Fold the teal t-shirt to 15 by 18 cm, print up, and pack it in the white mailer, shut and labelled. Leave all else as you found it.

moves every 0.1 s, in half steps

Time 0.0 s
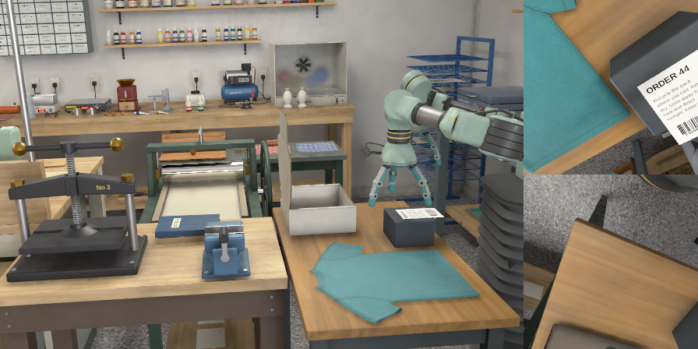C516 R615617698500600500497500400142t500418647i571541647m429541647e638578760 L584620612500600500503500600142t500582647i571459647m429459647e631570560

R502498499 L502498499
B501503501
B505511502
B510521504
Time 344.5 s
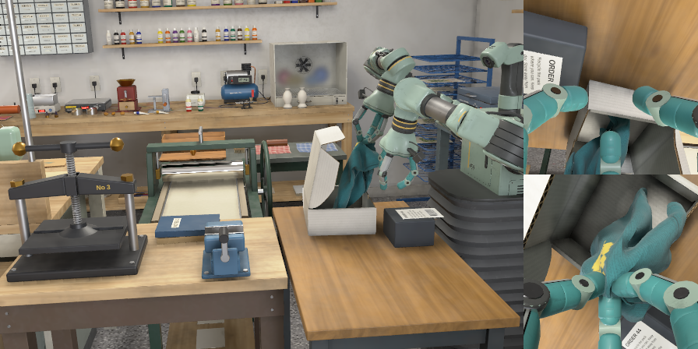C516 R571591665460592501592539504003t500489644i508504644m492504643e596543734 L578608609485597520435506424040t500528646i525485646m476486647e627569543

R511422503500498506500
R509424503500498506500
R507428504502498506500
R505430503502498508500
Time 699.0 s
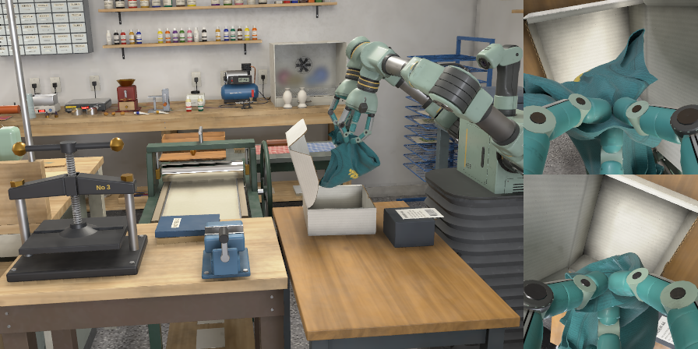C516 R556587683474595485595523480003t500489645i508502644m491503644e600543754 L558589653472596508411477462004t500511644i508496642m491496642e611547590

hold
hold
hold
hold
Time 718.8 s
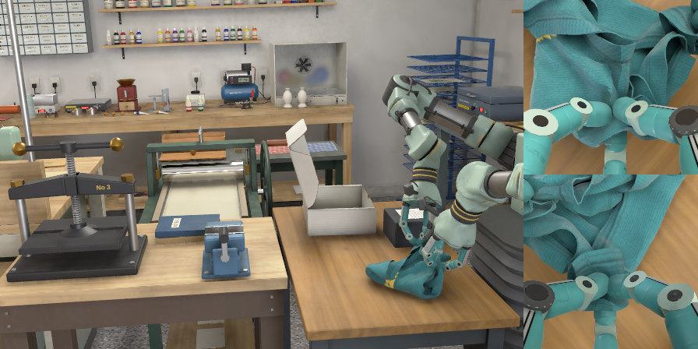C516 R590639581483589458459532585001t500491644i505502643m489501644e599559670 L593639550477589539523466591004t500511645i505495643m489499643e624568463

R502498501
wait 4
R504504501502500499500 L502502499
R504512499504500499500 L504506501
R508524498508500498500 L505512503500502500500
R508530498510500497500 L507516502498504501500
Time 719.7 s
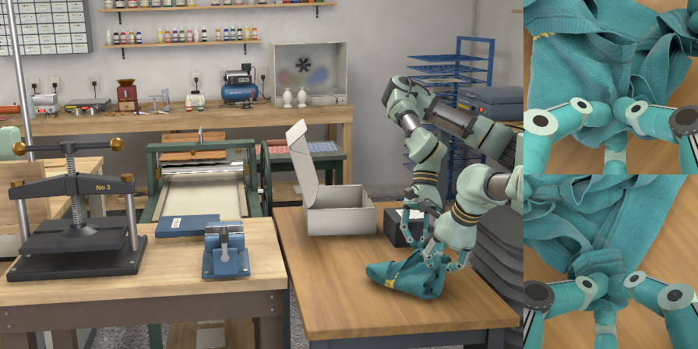C516 R591642580484591461459530586001t500491644i505502643m489501644e598560668 L593641551477589539523466591004t500511645i505495643m489499643e624569463

R510532497510500497500 L507518502498506501500
R508528498510500497500i477488480m529488479 L507516502498508501500
R508520500508500498500t500513492i484492487m522493486 L507510502500510500500
R509512502506500498500t500500499i500501498m507502497 L506504500501512502500
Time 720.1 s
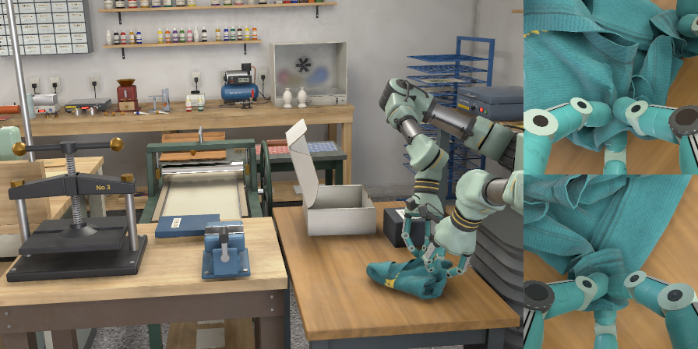C516 R592647580486593466460526588002t500490644i505502644m488501645e595561663 L594644551479590539528467590004t500511645i505495643m489499643e623570463

R507506504504500499500t500490502i512508503m495508502 L506502498499514504500e503500497
R507502504504500499500t500492502i511507503m496508502 L506502498500518508500
R506498507t500483502i517511503m488511502 L506500498500522508500
R506496507501500498500t500489501i511507501m490507501 L506500498501526510500
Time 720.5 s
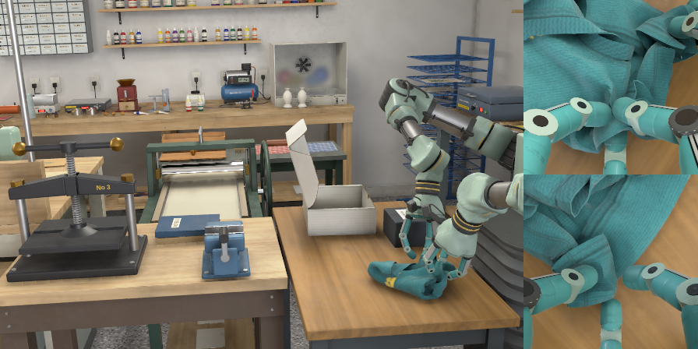C516 R593648581486594467460525588030t500476647i519511646m481512647e595561662 L595644550480589542539468586004t500511645i505495643m489498643e624571462

R504494507m493504500 L503500497501528510500
R504492507t500499500i502501500e505494509 L503500497501528510500
R502488506m499500500e506490507 L503500497501528510500
R504484505t500497500i503502500m497501500e507490508 L506500498499528511500
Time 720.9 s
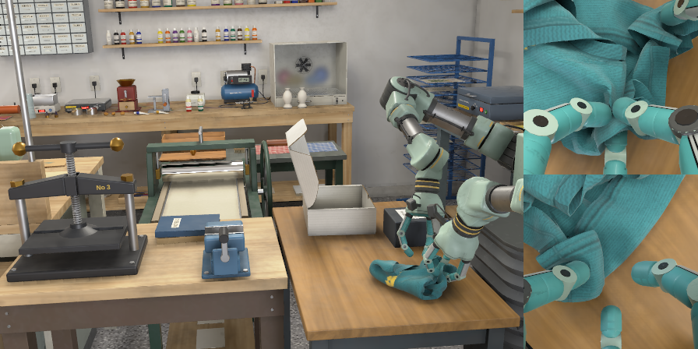C516 R593647582487594467460525588038t500473647i523514646m477514647e596560663 L595645550482587545555470578004t500511645i505495643m489499643e626572460

R501476504499506496500e509488508 L504500499499528511500
R497464503498512494500 L504498499500528513500
R492450502497522490500 L503498497500530515500
R490440503497528489500 L505500496501532516500
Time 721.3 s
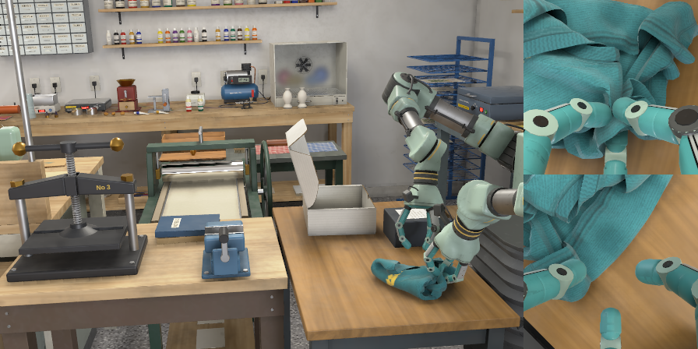C516 R592641582488594468468527591044t500470647i526515646m474515647e598557665 L595645549483586548570476567004t500510645i505495643m489499643e627573458

R488438502496532487500 L505500496501532516500
R488442502495534485500t500497500i502501500m497502500 L506500498501532516500
R485454500496534487500 L504500499500530515500
R484464501498532486500i502501500m498501500 L504500499500526513500
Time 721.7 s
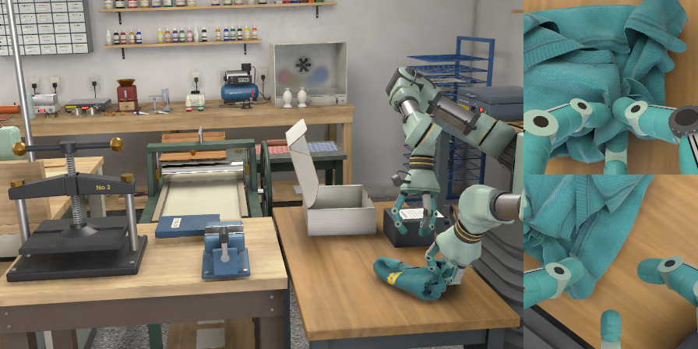C516 R590631582490594468490531594049t500467647i528516646m472516647e601554668 L596645549485584551583483553004t500510645i504494642m488499643e629574456

R481472499498532486500 L502500499501520510500
R478474496498534486500 L502498499500514508500
R477476494498536486500
R473476494500536485500
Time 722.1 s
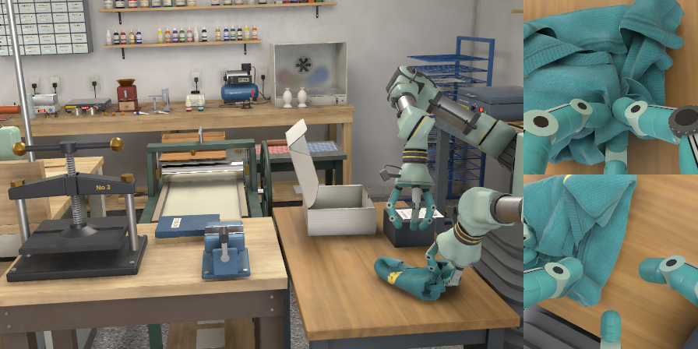C516 R586627581491595469512532594050t500467647i528517647m471516647e601553667 L596645549485584553588486546004t500510645i504494642m488499643e629575455

R472478492499536484500
R470478490497536484500
R469480488497538484500e494496479
R467480489498536486500 Le497494505
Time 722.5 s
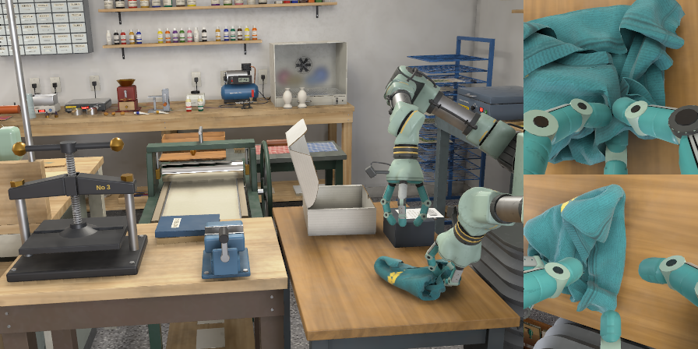C516 R580624579494595469535531588050t500467647i528517647m471516647e600553665 L596645549485584553588486546004t500510645i504494642m488499643e629575455

R470482490500536485500
R470482490498534486500
R472484490498532486500
R472486490498530488500
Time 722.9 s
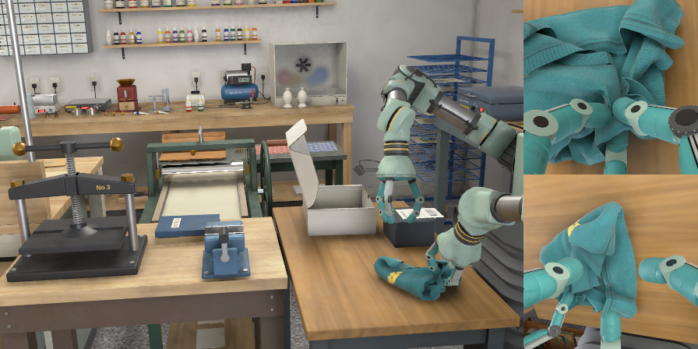C516 R575621577496595470555527579050t500467647i528517647m471516647e600552661 L596645549485584553588486546004t500510645i504494642m488499643e629574456

R474488491499528490500
R479490492500524492500
R484490494500520492500
R486492496500516494500
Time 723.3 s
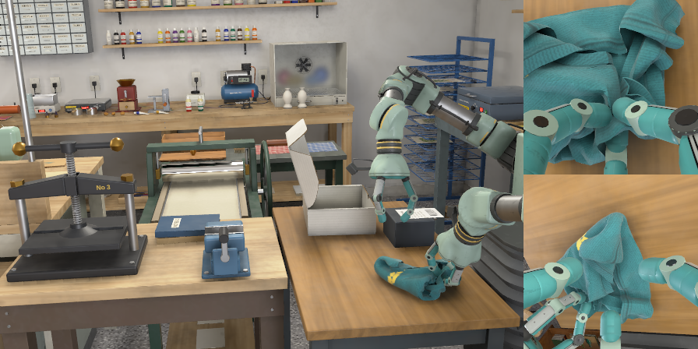C516 R571620576498595470567524571050t500467647i528517647m471516647e599552658 L596645549485584553588486546004t500510645i504494642m488499643e629574456

R489492497498512494500
R493494498499508496500
R498496499
R502498499500502500500
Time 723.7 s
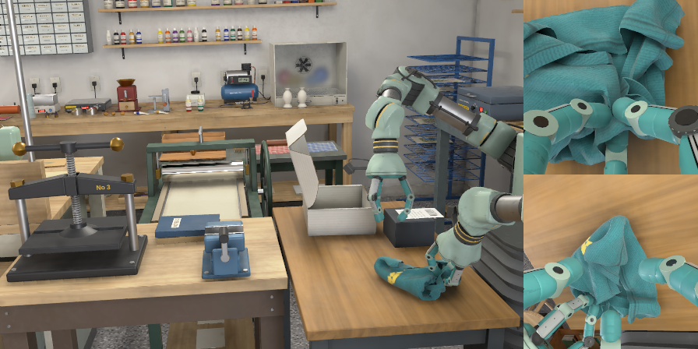C516 R569619575498595470571522567050t500467647i528517647m471516647e598552657 L596645549485584553588486546004t500510645i504494642m488499643e629574456

R502498501
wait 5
R503498503
hold
hold
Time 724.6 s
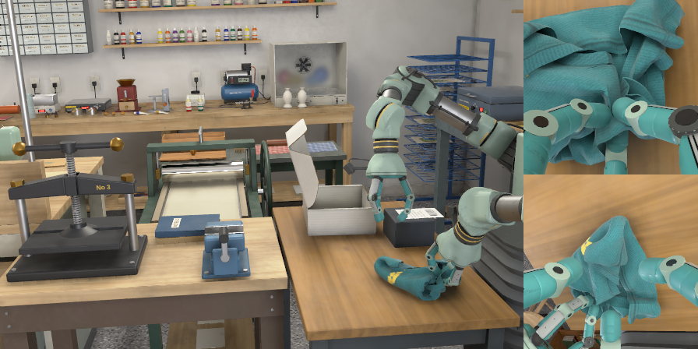C516 R569619575498595470571522567050t500467647i528517647m471516647e598552657 L596645549485584553588486546004t500510645i504494642m488499643e629574456

hold
R502498499500502500500t500504500i497498500m503498500
R501498498502506499500t500507498i492495498m508495498
R502500493504512499500t500503500i498498500m503499500
R503500489508516498500t500507498i492495497m509495497
